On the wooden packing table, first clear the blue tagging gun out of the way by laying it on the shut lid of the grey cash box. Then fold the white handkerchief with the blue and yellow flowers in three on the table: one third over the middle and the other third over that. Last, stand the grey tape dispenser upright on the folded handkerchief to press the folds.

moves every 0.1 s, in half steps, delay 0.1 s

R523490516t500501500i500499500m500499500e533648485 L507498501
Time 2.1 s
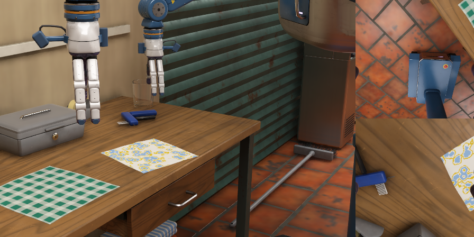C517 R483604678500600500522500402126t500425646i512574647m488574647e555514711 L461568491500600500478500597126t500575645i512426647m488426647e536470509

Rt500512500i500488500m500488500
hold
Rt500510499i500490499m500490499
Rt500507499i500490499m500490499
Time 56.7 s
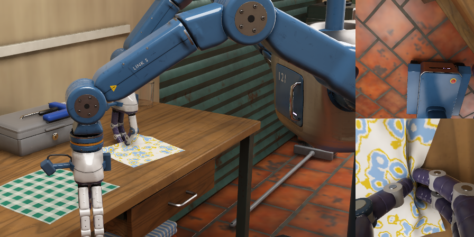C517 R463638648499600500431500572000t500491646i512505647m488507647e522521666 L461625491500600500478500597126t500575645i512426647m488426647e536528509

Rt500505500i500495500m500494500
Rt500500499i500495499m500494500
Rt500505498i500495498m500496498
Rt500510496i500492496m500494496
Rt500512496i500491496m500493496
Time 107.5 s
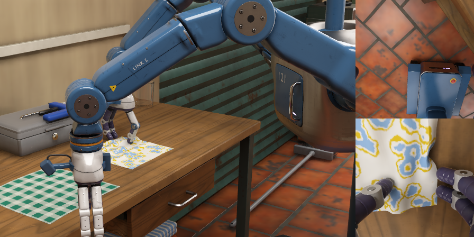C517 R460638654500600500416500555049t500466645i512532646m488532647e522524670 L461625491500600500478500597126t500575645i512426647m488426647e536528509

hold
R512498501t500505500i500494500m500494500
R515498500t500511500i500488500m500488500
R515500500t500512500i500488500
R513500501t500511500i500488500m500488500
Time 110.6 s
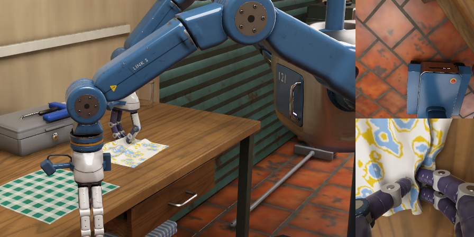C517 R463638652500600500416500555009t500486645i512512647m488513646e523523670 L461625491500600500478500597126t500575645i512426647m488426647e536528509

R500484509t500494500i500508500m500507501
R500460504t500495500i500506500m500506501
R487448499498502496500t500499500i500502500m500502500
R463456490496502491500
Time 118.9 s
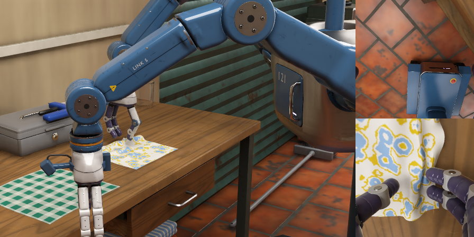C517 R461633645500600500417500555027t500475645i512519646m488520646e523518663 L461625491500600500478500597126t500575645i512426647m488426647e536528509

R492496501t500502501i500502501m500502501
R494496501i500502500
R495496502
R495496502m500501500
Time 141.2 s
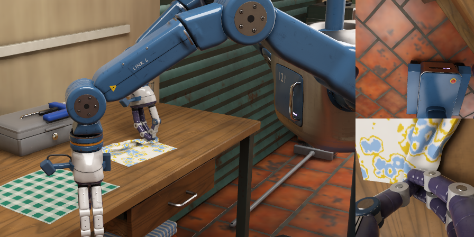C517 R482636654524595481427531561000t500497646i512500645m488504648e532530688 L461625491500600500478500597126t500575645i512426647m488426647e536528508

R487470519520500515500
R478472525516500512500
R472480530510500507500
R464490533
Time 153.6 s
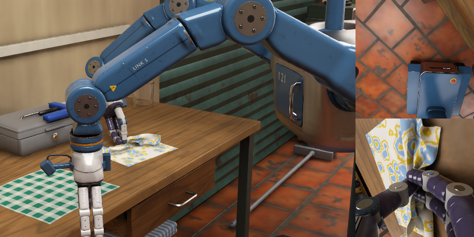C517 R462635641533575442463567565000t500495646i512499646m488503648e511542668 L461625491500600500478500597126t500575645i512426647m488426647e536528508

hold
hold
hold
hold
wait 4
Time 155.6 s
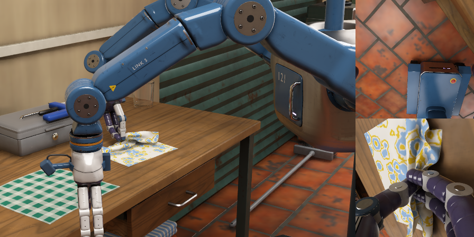C517 R461632642532581450456559568000t500495646i512499646m488503647e512538667 L461625491500600500478500597126t500575645i512426647m488426647e536528509

R490476502523488516500
R489480505522490514500
R490482502522490514500
R493484503519490513500
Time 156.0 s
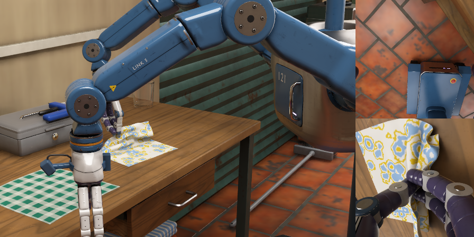C517 R457628642526591467444542571000t500495646i512499646m488503647e514530664 L461625491500600500478500597126t500575645i512426647m488426647e536528509

R499488503510494509500
hold
hold
hold
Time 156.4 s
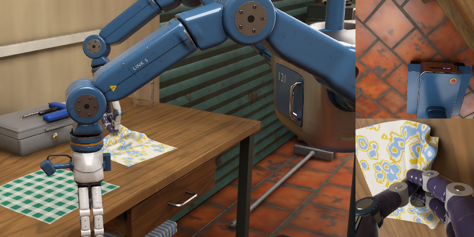C517 R456626642522594473439535572000t500495646i512499646m488503647e515527661 L461625491500600500478500597126t500575645i512426647m488426647e536528509

hold
hold
hold
hold
R504498505503500501500
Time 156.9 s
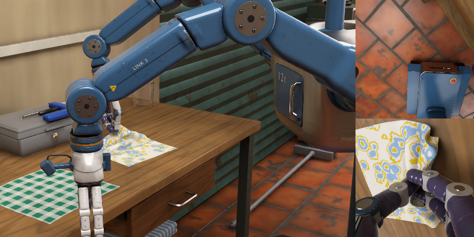C517 R456626642522594473439535572000t500495646i512499646m488503647e515527661 L461625491500600500478500597126t500575645i512426647m488426647e536528509

R501500506510496509500
R495504509518490516500
R494506511520488520500
R494508511520488520500
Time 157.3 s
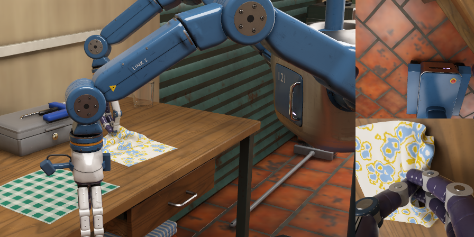C517 R454628643516597483433524571000t500495646i512499646m488503647e517524660 L461625491500600500478500597126t500575645i512426647m488426647e536528509

R495510513520488520500
R495514513520490520500
R497512512520490520500
R499510512516492517500
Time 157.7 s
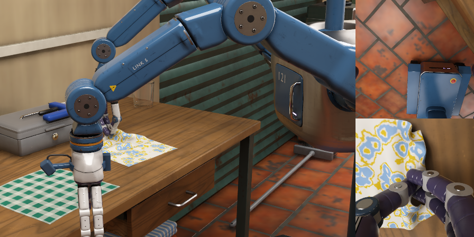C517 R452630645504600495426506567000t500495646i512499646m488503647e518522658 L461625491500600500478500597126t500575645i512426647m488426647e536528509

R501506508509496511500
hold
hold
hold
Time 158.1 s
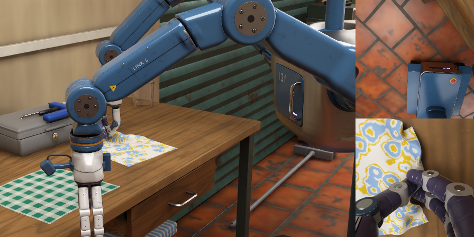C517 R451632646496600503424495564000t500495646i512499646m488503647e518520657 L461625491500600500478500597126t500575645i512426647m488426647e536528509

hold
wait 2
R507496506
hold
hold
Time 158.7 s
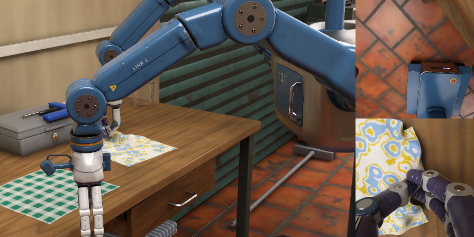C517 R451632646496600503424495564000t500495646i512499646m488503647e518520657 L461625491500600500478500597126t500575645i512426647m488426647e536528508

hold
hold
hold
R515490495508500508500
R523480488513500514500
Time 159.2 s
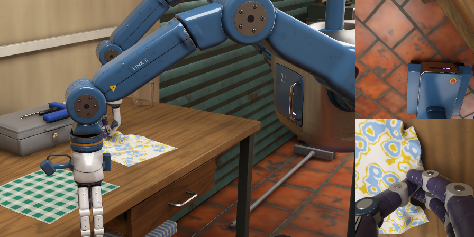C517 R451632646494600505424493564000t500495646i512499646m488503647e519519657 L460625491500600500478500597126t500575645i512426647m488426647e536528508

R528476483514500518500
R530480484514500518500
R530486484516500517500
R532490484516500517500
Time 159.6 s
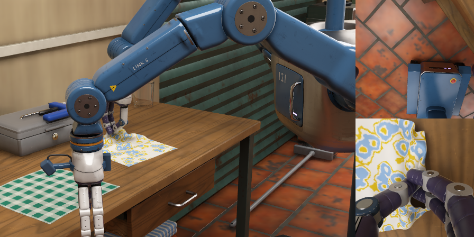C517 R456628642481597516425475562000t500495646i512499646m488503647e525511652 L461625491500600500478500597126t500575645i512426647m488426647e536528509

R531494482514502516500
R528494483511502515500
R521498493506500508500
R512500501
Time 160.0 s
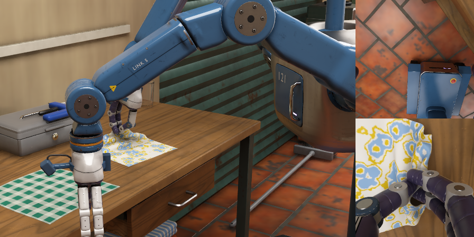C517 R460626638472593524429463560000t500495646i512499646m488503647e527507644 L461625491500600500478500597126t500575645i512426647m488426647e536528509

hold
R504500505
hold
hold
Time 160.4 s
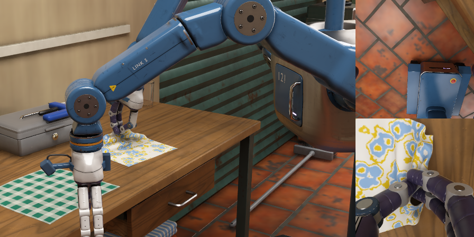C517 R460627638472593523428463560000t500495646i512499646m488503647e527507643 L461625491500600500478500597126t500575645i512426647m488426647e536528509

hold
R515500495504504500500
R526502484507508497500
R532504477507508497500
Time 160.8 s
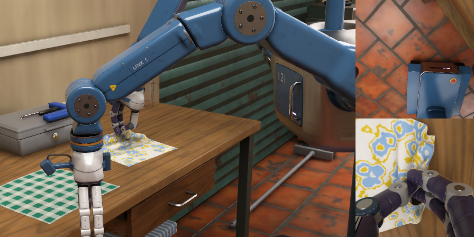C517 R463627636474593527430463561000t500495646i512499646m488503647e528506637 L461625492500600500478500597126t500575645i512426647m488426647e536528509

R532506477505508496500
R530510480505508496500
R529514481505506496500
R527514482505506496500
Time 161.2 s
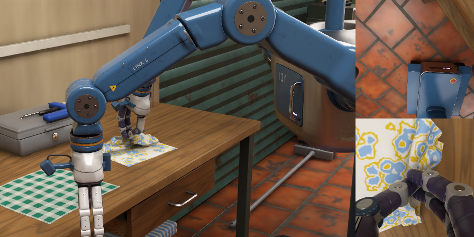C517 R468628632477592531432462563000t500495646i512499646m488502647e528506627 L461625491500600500478500597126t500575645i512426647m488426647e536528509

R525512482505506496500
R516508491
R508502499500500500500
hold
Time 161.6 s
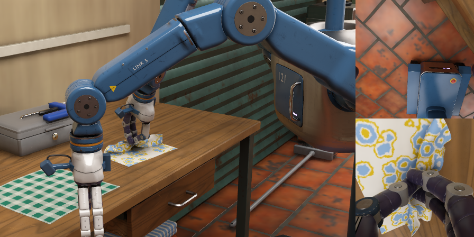C517 R471631629480592534433462564000t500495646i512499646m488502647e529507617 L461625491500600500478500597126t500575645i512426647m488426647e536528509

hold
hold
hold
R501500502
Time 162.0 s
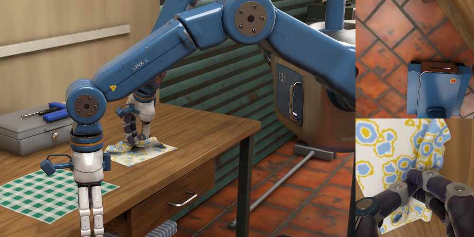C517 R471631629480592534433462564000t500495646i512499646m488502647e529507617 L461625491500600500478500597126t500575645i512426647m488426647e536528509

hold
hold
hold
hold
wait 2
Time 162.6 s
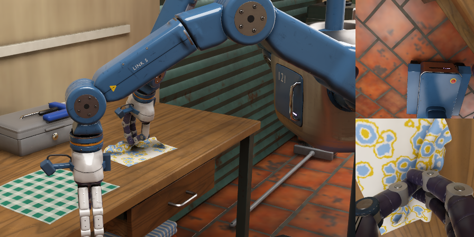C517 R471631629480592534433462564000t500495646i512499646m488502647e529507617 L461625491500600500478500597126t500575645i512426647m488426647e536528508

R501506506503500501500
R499514507503500503500
R498518510502500505500
R496516511
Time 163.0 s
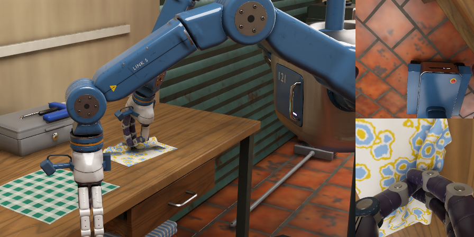C517 R470633630479591536434460563000t500495646i512499646m488502647e527509617 L461625491500600500478500597126t500575645i512426647m488426647e536528508

R497516512503500501500
R495514513503500501500
R498508510
hold
